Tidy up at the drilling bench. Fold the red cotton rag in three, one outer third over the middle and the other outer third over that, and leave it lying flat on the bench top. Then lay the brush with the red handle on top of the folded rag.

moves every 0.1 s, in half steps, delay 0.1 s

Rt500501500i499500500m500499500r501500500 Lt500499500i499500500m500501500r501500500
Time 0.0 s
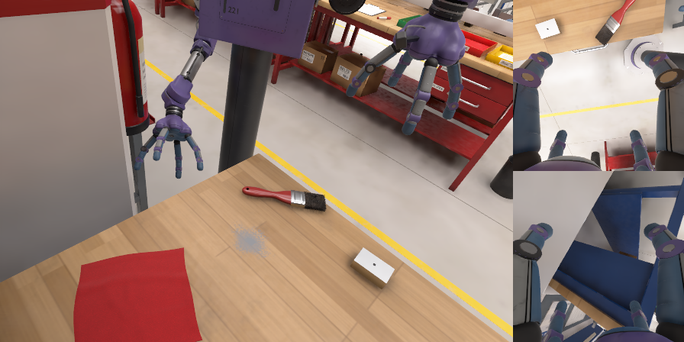C541 R454692461506554416598479494195t500390679i609500679m500609679r391500679 L594578412500600500402500518196t500610679i610500679m500390679r390500679

R496512499502504500500t500512500i488500500m500488500r512500500 L493502491499498504500t500488500i488500500m500512500r512500500
R491534495504508498500 L485506478497496510500i488500500m500512500r512500500
R483556494506514497500t500510499i489500499m500489499r511500499 L475514463494494517500t500490500i489500500m500511500r511500500
R475574495505522495500t500506499i490500499m500490499r510500499 L465518450491494523500t500494500i489500500m500511500r511500500
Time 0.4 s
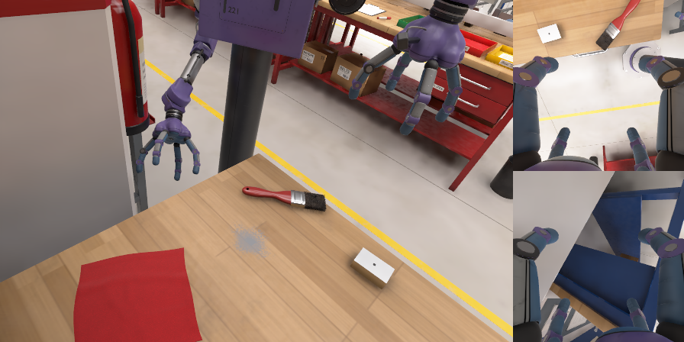C541 R452698460502556417597478488174t500403679i597500679m500597679r403500679 L590580408493600498401494515175t500597679i597500679m500403679r403500679

R469580498503526494500t500505500i489500500m500489500r511500500 L460524442489492528500t500495500i489500500m500511500r511500500
R470578502501528494500t500505500i488500500m500488500r512500500 L460528437490492530500t500495500i489500500m500511500r511500500
R472568505499526494500t500507500i487500500m500487500r513500500 L464528442489492528500t500493500i489500500m500511500r511500500
R485544506497520494500t500508500i488500500m500488500r512500500 L476522457490494519500t500492500i489500500m500511500r511500500
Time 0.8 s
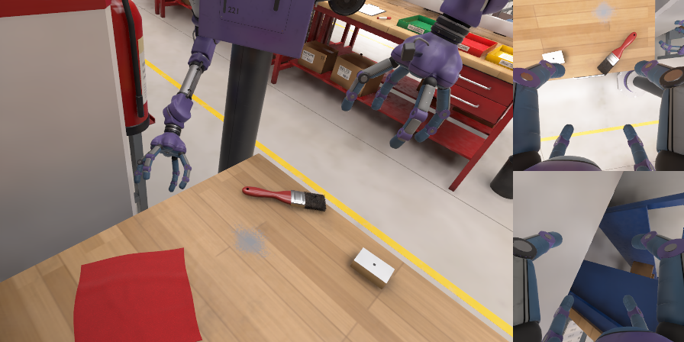C541 R445714460490556418592473470152t500410679i582500679m500582679r418500679 L582585395475596491404476511154t500590679i584500679m500416679r416500679

R493526507498512496500t500509500i488500500m500488500r512500500 L485516474492496513500t500492500i489500500m500511500r511500500
R499518506498510496500t500509500i488500500m500488500r512500500 L490512481493496511500t500491500i489500500m500511500r511500500
R497516506498508496500t500509500i488500500m500488500r512500500 L490512481495496511500t500491500i488500500m500512500r512500500
R495518507498508496500t500510500i488500500m500488500r512500500 L490512481495496511500t500491500i488500500m500512500r512500500
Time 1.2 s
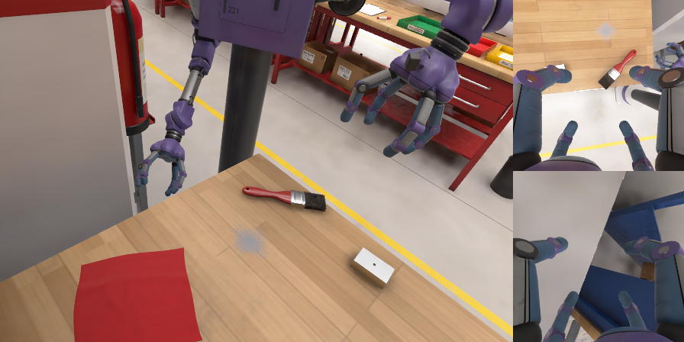C541 R443718461485555418588469464126t500422679i568500679m500568679r432500679 L579588390467593486406468509129t500579679i570500679m500430679r430500679

R493520507496508499500t500510500i488500500m500488500r512500500 L490512481495498509500t500491500i488500500m500512500r512500500
R495518505496508497500t500511500i488500500m500488500r512500500 L492514481495498509500t500490500i495500500m500505500r505500500
R499522506491510493500t500512500i488500500m500488500r512500500 L484526470492494515500t500489500i495500500m500505500r505500500
R503532510482514486500t500512500i488500500m500488500r512500500 L476542457487490526500t500488500
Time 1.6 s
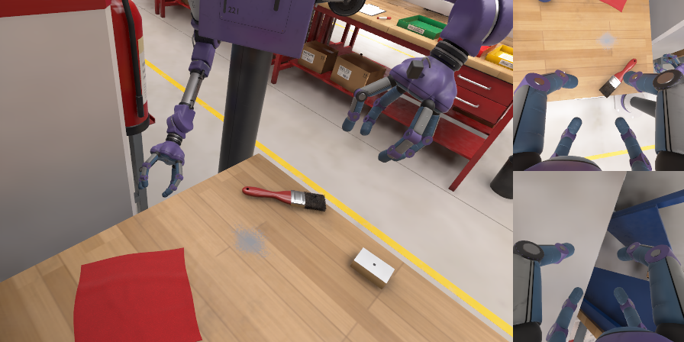C541 R442722462481553417585466459097t500436679i553500679m500553679r447500679 L576591385460590482408461508107t500566679i560500679m500440679r440500679

R514538512473514479500t500512500i488500500m500488500r512500500 L478556450484488530500t500497499i492500499m500508499r508500499
R526536511471508475500t500512500i488500500m500488500r512500500 L480562452484486530500t500489497i480500495m500520495r520500495
R535528506472500473500t500512500i488500500m500488500r512500500 L483564464482482531500t500494499i493500499m500507499r507500499
R545524504476494471500t500512500i488500500m500488500r512500500 L489564475482480531500t500498501i506500501m500494501r494500501
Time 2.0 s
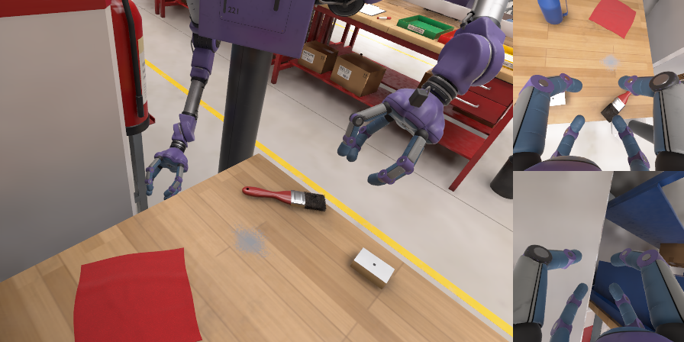C541 R446729464483539409575445463067t500452679i539500679m500539679r461500679 L571603376445577468418443504081t500554677i546500676m500454676r454500676

R553516501478490469500t500512500i495500500m500495500r505500500 L491560491482478531500
R556514499480486468500t500512500i495500500m500495500r505500500 L488554502481478529500i508500501m500492501r492500501
R556508497480484468500t500506500i498500499m500498499r502500499 L486546514483476526500t500501500
R556504495482482468500t500505497i486500495m500486495r514500495 L484538520485474526500
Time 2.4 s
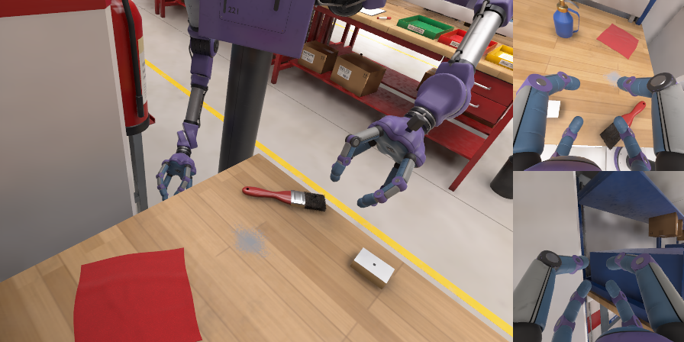C541 R458731463498526403562424479046t500466679i531500679m500531679r468500679 L568614375438560450430428500094t500557679i557500679m500443679r443500679

R554498493484482468500t500505500i498500500m500498500r502500500 L481528527487472524500
R551492492484482470500t500508497i490500496m500490496r510500496 L477516527489472524500
R545490490486482471500t500516493i481500489m500481489r519500489 L475504523491474521500
R537488489487484475500t500501500i499500500m500499500r501500500 L480494519494478517500
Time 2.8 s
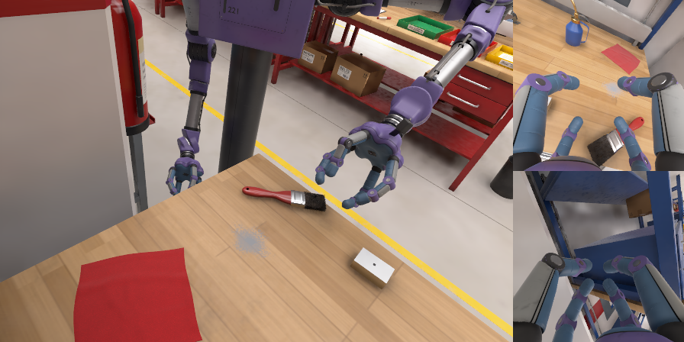C541 R470729462514513402545411494023t500476675i518500673m500518673r482500673 L564617379440546434444417494095t500557679i557500679m500443679r443500679

R531486488489486479500t500494504i511500505m500511505r489500505 L483492512496480515500
R529484490490486481500i516500508m500516508r484500508 L487490508498482514500
R529482490490486481500 L486490504502482514500
R527480489488486481500 L486490498504484514500
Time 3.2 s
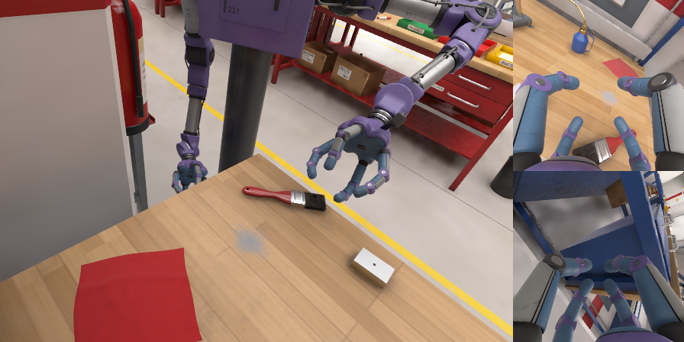C541 R477726460525503403531405505039t500470679i529500679m500529679r471500679 L562615381445539426454412488095t500557679i557500679m500443679r443500679

R527476487487486479500 L485490490504484514500
R527472489487486477500 L485492480506482513500
R527470489487484477500 L481494474510482517500
R527468489485484478500 L470498470515484520500
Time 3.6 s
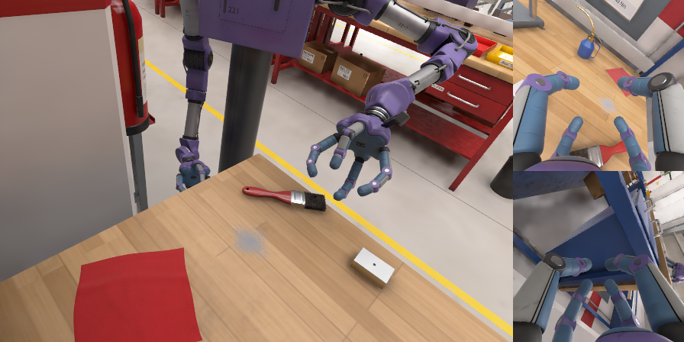C541 R483720458534490406514402516040t500470679i530500679m500530679r470500679 L563613378452537421463409481095t500557679i557500679m500443679r443500679

R525464489485484480500 L463500464519488524500
R523464491485484480500 L460502457519490526500
R519464492485484480500 L457504449521492526500
R517464494485484480500 L457506445521494524500
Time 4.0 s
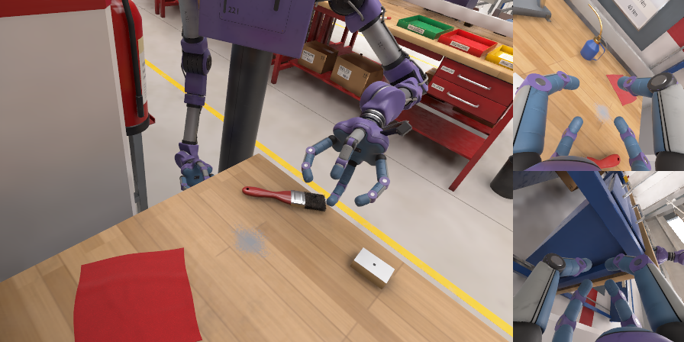C541 R488712456541474412497404527040t500470679i530500679m500530679r470500679 L557613370452539421478408468095t500557679i557500679m500443679r443500679

R516462496485484480500 L457508443521496522500
R514460496485482478500 L452510442520496518500
R512458497485482478500 L448512436520498516500
R510456497485480476500 L435512432522500513500
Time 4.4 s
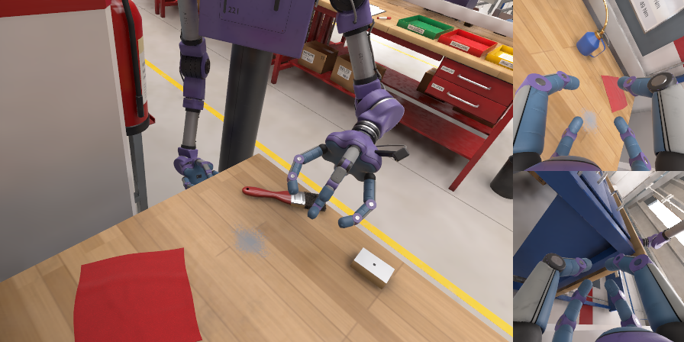C541 R492703455545459421479409535040t500470679i530500679m500530679r470500679 L547615358447543427491412454095t500557679i557500679m500443679r443500679

R506450497482478472500 L426514429526500511500
R497448494482478470500 L419514430527500507500
R489448493484478470500 L415514432527500503500
R482448488486476470500 L411514437526500499500
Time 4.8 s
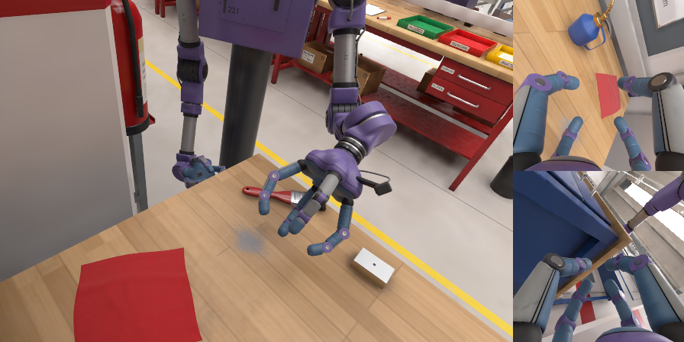C541 R492692455546442433455420539040t500470679i530500679m500530679r470500679 L530619343443553437496421438095t500557679i557500679m500443679r443500679

R475448481486476470500 L408516439528498496500
R470446473486478470500 L407518447529496492500
R466444468488478469500 L403518454529496490500
R462442458488478469500 L400520462529494490500
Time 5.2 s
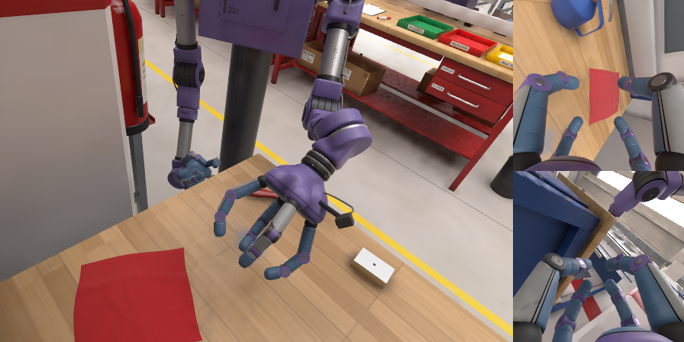C541 R486680451541427446432436536040t500470679i530500679m500530679r470500679 L510623332446567449494436423095t500557679i557500679m500443679r443500679

R459440449488478467500 L399524468529492488500
R458434441488476469500 L401528480529490486500
R460430439488476471500 L402532490527488487500
R467434444489478475500 L413532497523486489500
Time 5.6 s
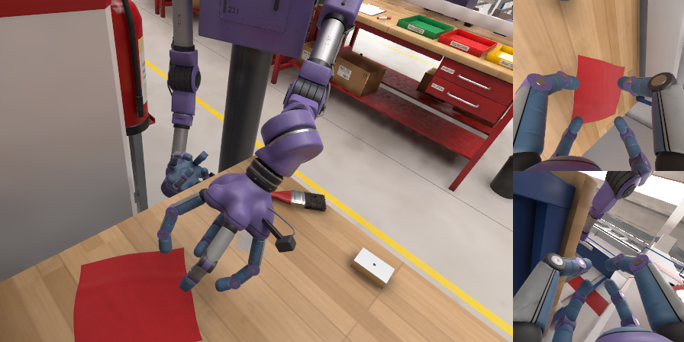C541 R477667440532415458415455527040t500470679i530500679m500530679r470500679 L488629329454580462493454411095t500557679i557500679m500443679r443500679

R476442451491480479500 L430530501517488490500
R483454462492484485500 L450524504511490493500
R488464471493488491500 L463520507507492495500
R494476483497492494500 L480514503506494497500
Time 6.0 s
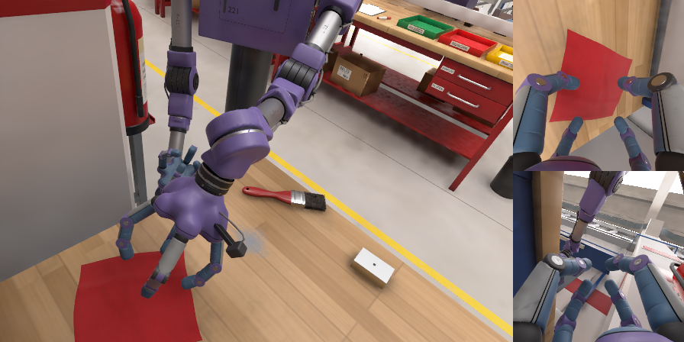C541 R472656431526409467407467518040t500470679i530500679m500530679r470500679 L476634330461586468497464407095t500557679i557500679m500443679r443500679

L492508501
hold
hold
hold
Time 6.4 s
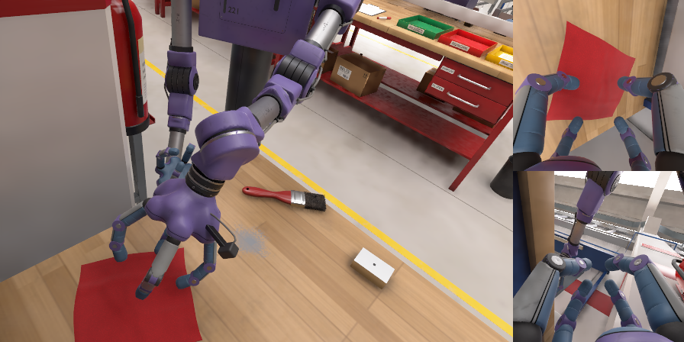C541 R472655431526409467407468516040t500470679i530500679m500530679r470500679 L475635330462587468498465406095t500557679i557500679m500443679r443500679

R500500500
hold
R504500499500500498500 L500504500
R508502499501498494500 L498512500
R505494491501496492500 L498520500
R498482482499494490500 L498522500
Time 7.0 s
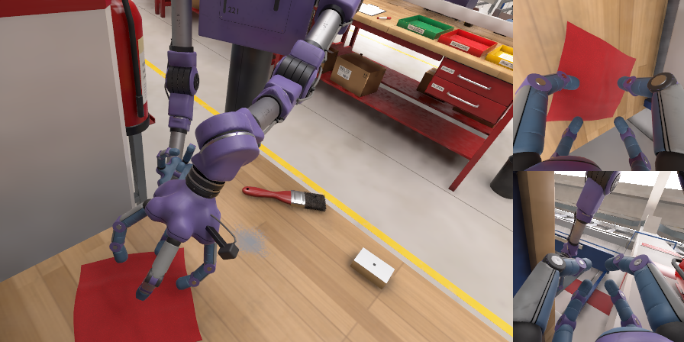C541 R473655430523409467406470515040t500470679i530500679m500530679r470500679 L475637330462587468498465406095t500557679i557500679m500443679r443500679

R491470473495492493500 L498522500
R488464471491490495500 L500520500
R488460471490488497500 L500518500
R492458471492486497500 L500516500
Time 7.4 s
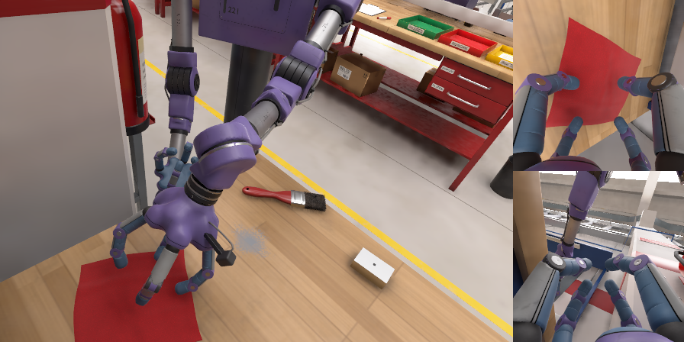C541 R471649425521406473404476511040t500470679i530500679m500530679r470500679 L474641330462587468498465406095t500557679i557500679m500443679r443500679

R495456472491484495500 L498514500
R495454476491484495500 L498510502
R493454477491484495500 L500508500
R491454477491484493500 L500506500
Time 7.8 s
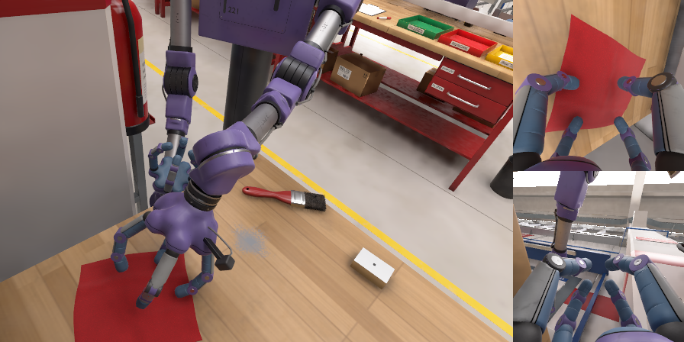C541 R470639420521404481402479501040t500470679i530500679m500530679r470500679 L474644330462587468498465406095t500557679i557500679m500443679r443500679

R489452477491484493500 L500506500
R489452479491484493500 L500506500
R488450481491484493500 Lm501499501
R488452483491484493500 L504506501i502499501
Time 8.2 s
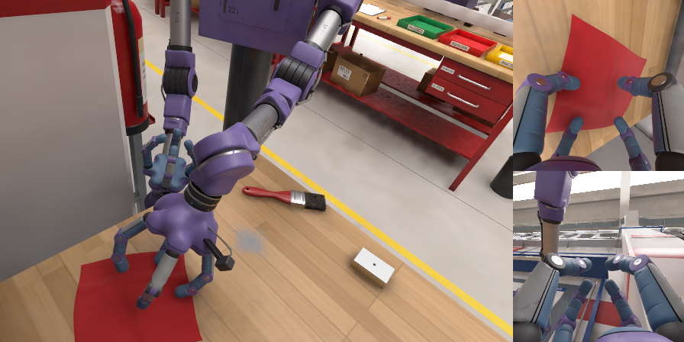C541 R467629416518402490402483490040t500470679i530500679m500530679r470500679 L474644330462587468498465406095t500557679i556500678m499443678r443500679

R488450483489486493500 L508506503500502500500m501498501
R488450485489488493500 L515506506500504500500
R490450487489490495500 L523506507500506500500i503499501m502497501
R493452489488492498500 L528506511500506500500
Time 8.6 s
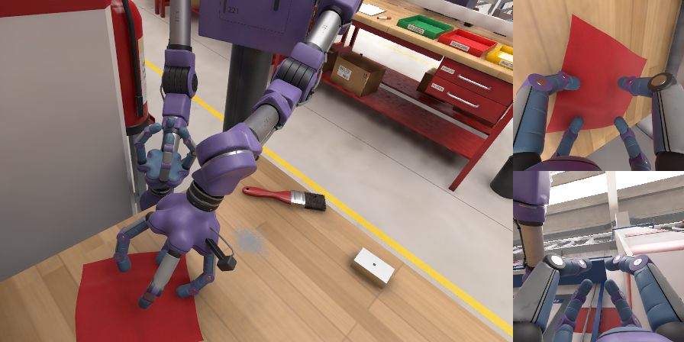C541 R465618413514401499403486482040t500470679i530500679m500530679r470500679 L476644331461587469496465406094t500557679i556501679m499444679r443500679

R499452490486498500500 L534506512500508500500i504499501
R503452492486502502500 L538506515500508500500m503497500
R514454498485512506500 L544506517500508500500i504498501m503496500
R524456501481520512500 L544506517500510500500m503496500
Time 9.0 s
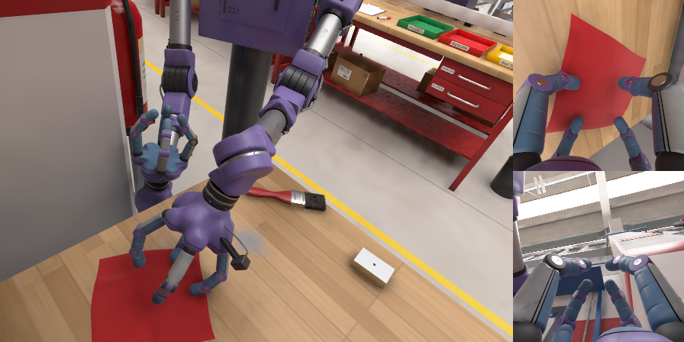C541 R465607412516402510403483485040t500470679i530500679m500530679r470500679 L484644334459587471491464407095t500557679i557501679m499443679r443500679

R529458504484516516500 L546508516502510500500i504498501
R525456505486506518500 L546508516502510500500m503496501
R518454500490502515500 L546508516502510500500
R513452492494502513500 L546508516500512500500i505498500
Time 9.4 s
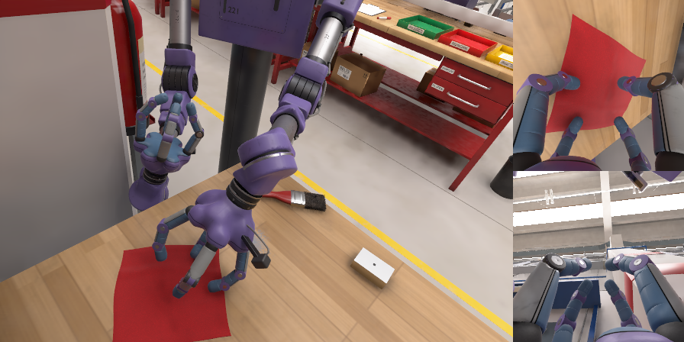C541 R471599413527405518404472494040t500470679i530500679m500530679r470500679 L492644337458587473485464408095t500557679i557500679m500443678r443500679

R512450482497504510500 L546508516500512500500
R513448476497510508500 L547508518502510500500
R514446470499514506500 L547508518502510500500
R514446468499518504500 L547508518502510500500i504498501
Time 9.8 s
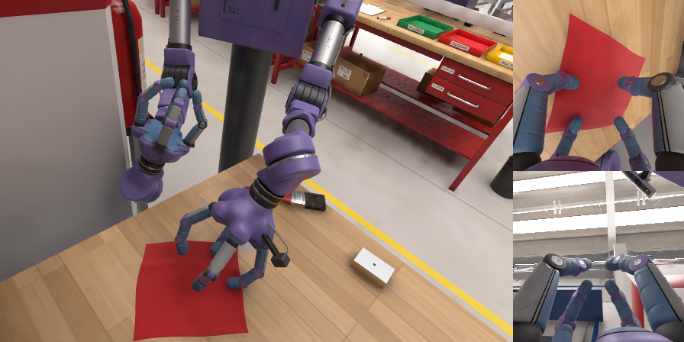C541 R474588409534408520406465500040t500470679i530500679m500530679r470500679 L501644340456586476479464409095t500557679i558500678m500443679r443500679

R511444462500520500500 L548508516502510500500m503495501
R507442457502520498500 L546508516502510500500
R502438451505520495500 L548508516500510500500
R499436448507520495500 L547508518500512500500
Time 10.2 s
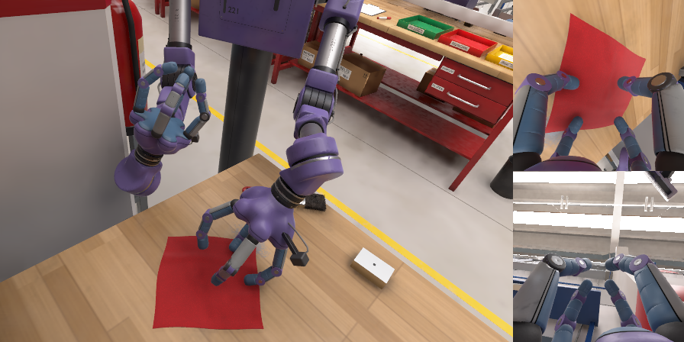C541 R476576401537408516407465513040t500470679i530500679m500530679r470500679 L510644344454587480472464411095t500557679i558500679m500443679r443500679

R498436440511520493500 L547508518502512500500
R494434434515520490500 L546508516502510500500i503498501
R490436425519520490500 L548508516502510500500
R488436419523518489500 L549508518502510500500m502495501
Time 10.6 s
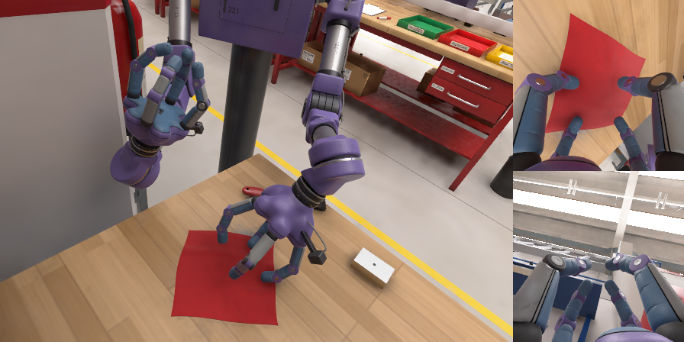C541 R475562387533406504408468523040t500470679i530500679m500530679r470500679 L519644347453587483466464413095t500557679i558500679m500443679r443500679

R483442411529518486500 L547508518502510500500m502494501
R478448408532518484500 L544508517500510500500
R476458404534516484500 L542508515500510500500
R474468403536514483500 L536508514502508500500
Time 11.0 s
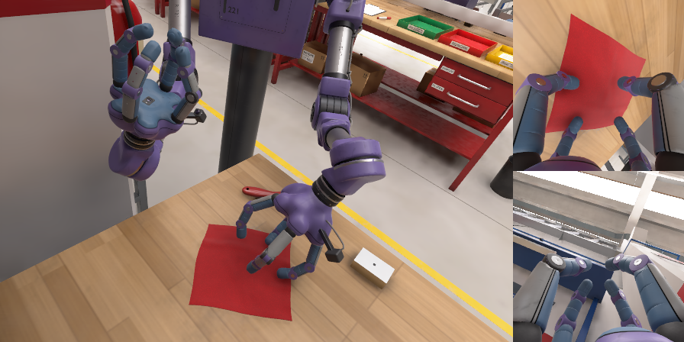C541 R470549366522405480409472530040t500470679i530500679m500530679r470500679 L529644351452587486459464416095t500557679i558500679m500443679r443500679

R475478412534510484500 L530508512502506500500
R479488428530508486500 L523508509502506500500
R485496443527506489500 L519508506
R489500457521504491500 L515508504
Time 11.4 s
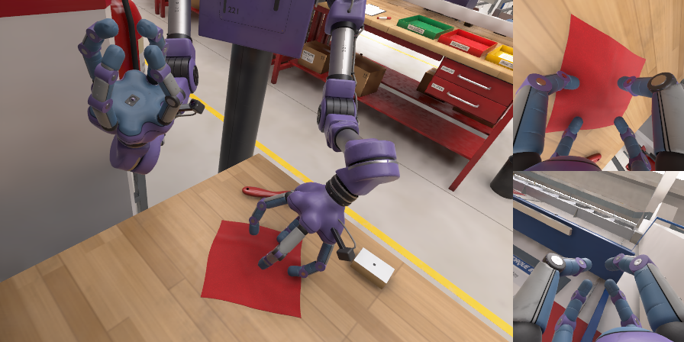C541 R465545351513408462408475530040t500470679i530500679m500530679r470500679 L534644353452587488456465417095t500557679i557500679m500443679r443500679

R493502475513502494500
R497502488
Li504497500m503494502
hold
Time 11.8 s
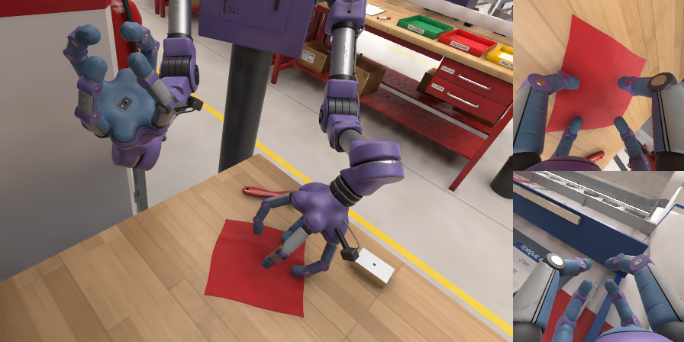C541 R464545346510411455408475529040t500470679i530500679m500530679r470500679 L535644353452587489456465417095t500557679i557500679m500443679r443500679

hold
hold
R496502484506502497500 L502498502t500495500i498499501m502502501r504500500
R490504469513502494500 L502488502t500488500i489500500m501512500r511500500
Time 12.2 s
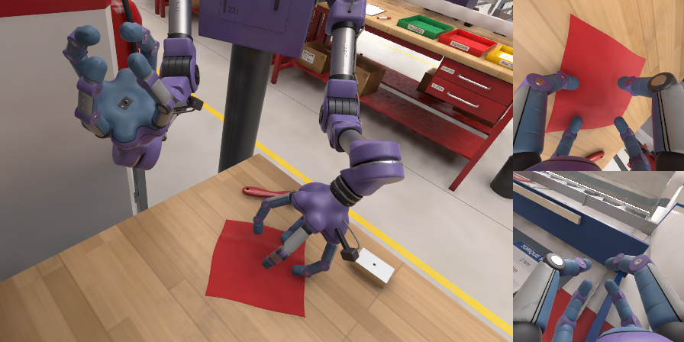C541 R463546345509412454407476529040t500470679i530500679m500530679r470500679 L535643353452587489456465417094t500556679i558499679m501443680r443500679

R486506455521502491500 L500478500t500488500i488501500m499514499r511500500
R483510446525502489500 L500472502498498502500t500488500i487501500m499515499r512500500
R482516436531502488500 L501476504498494502500t500495500i488501500m499507499r511500500
R481524432536502485500 L505484505498488502500t500495500i495500500m500506500r505500500
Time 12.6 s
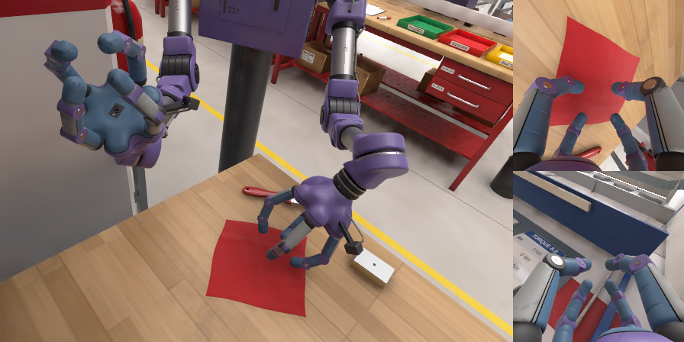C541 R460548333502420440406477526040t500470679i530500679m500530679r470500679 L535639353451586487458464417064t500542679i543500679m500458679r458500679

R484532434538502485500 L505488505498484502500t500496500i494500500m500504500r505500500
R488538435538500485500 L505494507498484502500t500493498i491500497m500509497r508500497
R492544438539498487500 L505496507498482502500t500498500i497500500m500502500r502500500
R497548444541496487500 L505496507496482502500t500493497i490500496m500510496r509500496
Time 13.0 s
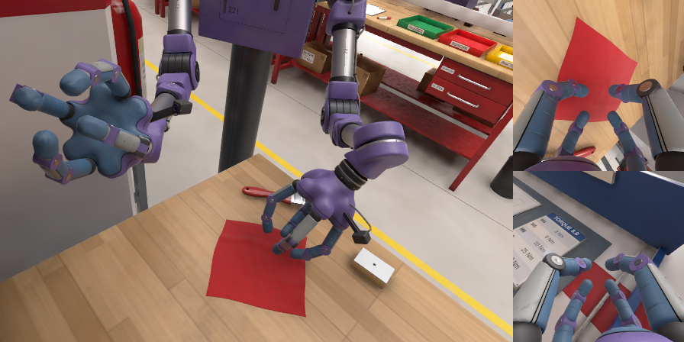C541 R457556319496439421404481520040t500470679i530500679m500530679r470500679 L536637354452585480469462413052t500536678i535500678m500465678r465500677

R502554449541496487500 L505496509497482504500t500502501i502500501m500498501r498500501
R506556453539494487500 L505496509497482504500t500502501
R513562458539492489500 L505496507497482504500r495500503
R516562466539490489500 L503498508498482502500
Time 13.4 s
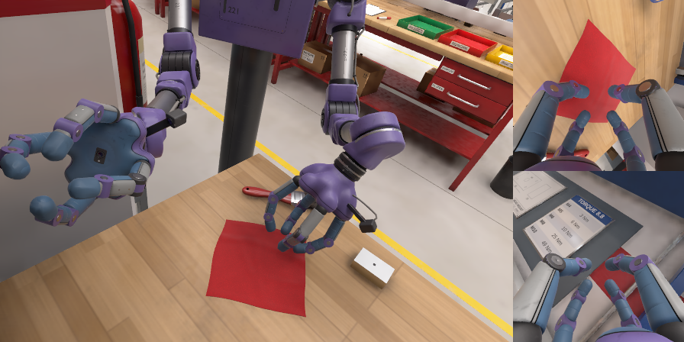C541 R458569309495462408402485511040t500470679i530500679m500530679r470500679 L537636356453583471482459411054t500537679i536500678m500464678r463500678

R521564471539490489500 L505498507498482502500
R523562477537488491500 L503498508496484502500
R530564484537486493500 L505498507496484502500
R535564490535484494500 L505498509498482502500
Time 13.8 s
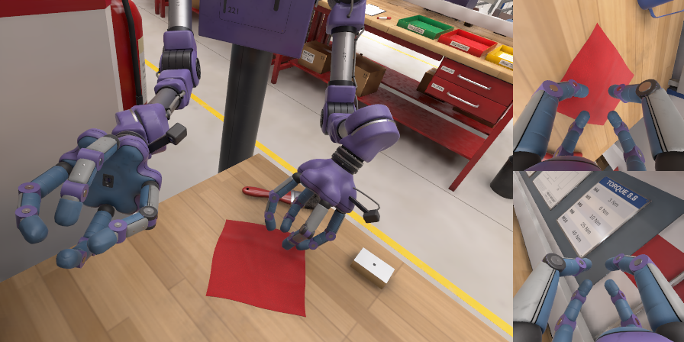C541 R463583303502488401401490499040t500470679i530500679m500530679r470500679 L538635357456582464494457410054t500537679i537500679m500463678r462500679

R538566495535482494500 L505498507498482502500
R540564501535482494500 L503500508496482502500
R543562507535480494500 L503502508497482504500
R548560512533480494500 L505502509497482504500
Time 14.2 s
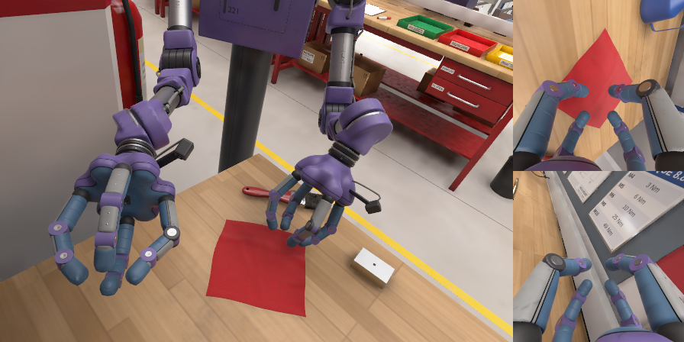C541 R472597303515512402401497485040t500470679i530500679m500530679r470500679 L539635359459580457507455411054t500537679i537500679m500463678r462500679

R549558520534478496500 L505502507496482502500
R550554526534476496500 L505502509498482502500
R550550530532474496500 L503500508498482502500
R551550536531474494500 L505502507496482502500
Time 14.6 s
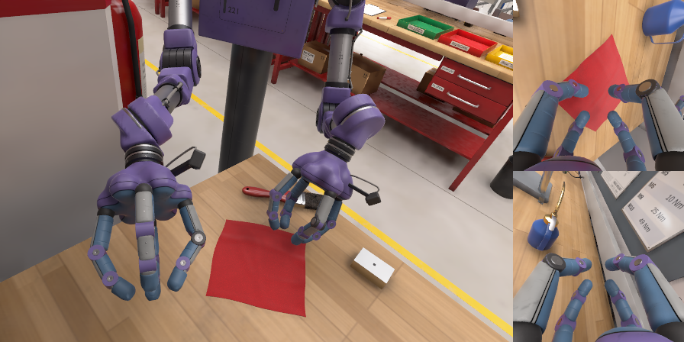C541 R484610309531533411405505469040t500470679i530500679m500530679r470500679 L541635360464579450520454413054t500537679i537500679m500463678r462500679

R550546542530474494500 L503504508496482502500
R548542548530472496500 L505504509496482502500
R549540552530472496500 L505504507496482502500
R547536557528472496500 L505504507498482502500
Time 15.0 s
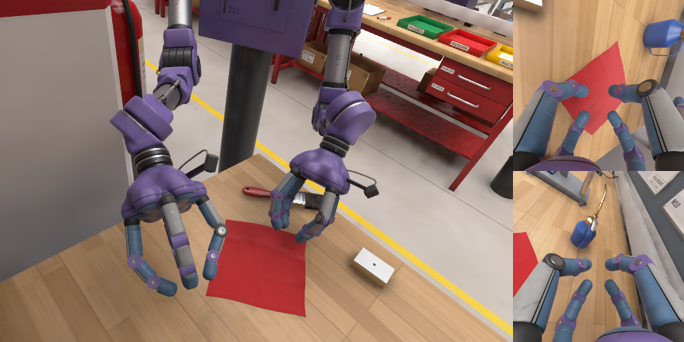C541 R495619319547549427413516454040t500470679i530500679m500530679r470500679 L542636362469577444532452418054t500537679i537500679m500463678r462500679

R544534561528470496500 L503506508498480502500
R542532565528468496500 L503506508496480502500
R537530570528468495500 L503506508496482502500
R534528574526468497500 L505504507496482502500
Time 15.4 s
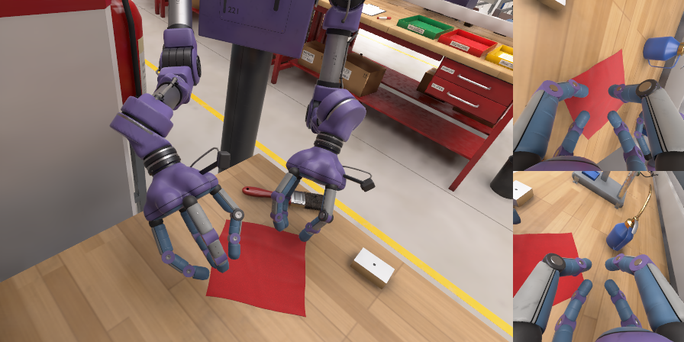C541 R505626334562559449424528441040t500470679i530500679m500530679r470500679 L543637363476575438544452424054t500537679i537500679m500463678r462500679

R528528577526468497500 L505506507496482502500
R526526579526468499500 L503506508496482502500
R518528580526468499500 L503506508498482502500
R512528583526468499500 L503504508498482502500
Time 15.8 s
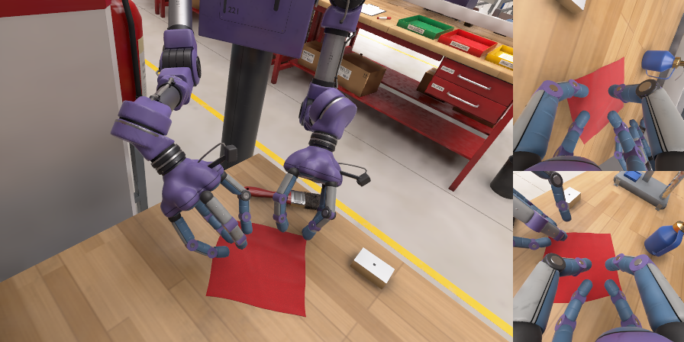C541 R510632352571565474439540432040t500470679i530500679m500530679r470500679 L544638364483573434554451432054t500537679i537500679m500463678r462500679

R504530576524472501500 L503504506498486500500
R500528566520476501500 L503504506498488500500
R499526553516482502500 L502504504498492500500
R497520541514486500500 L502502502498494500500
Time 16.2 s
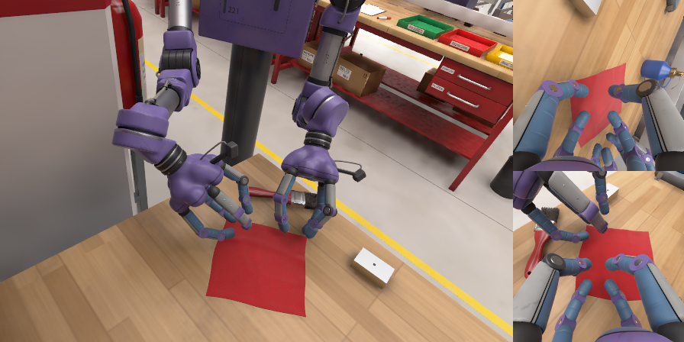C541 R511639368573568497451550429040t500470679i530500679m500530679r470500679 L545639366488572432561451438054t500537679i537500679m500463678r462500679

R497512523510490501500
hold
hold
hold
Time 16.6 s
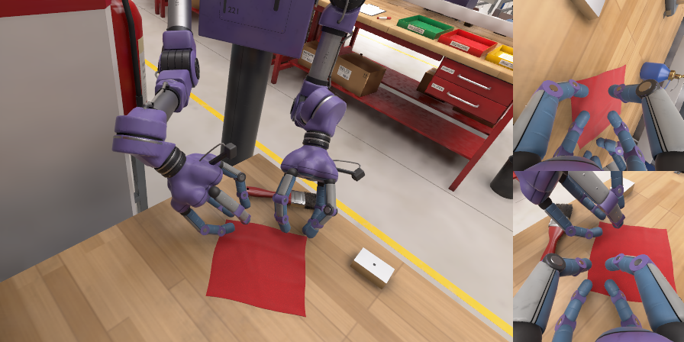C541 R510640370573568501453552429040t500470679i530500679m500530679r470500679 L545639366489572431561451438054t500537679i537500679m500463678r462500679

R502508500 L500506500
R502514502500502500500 L500512502
R502518502 L500518502
R502516502 L500518500500502500500
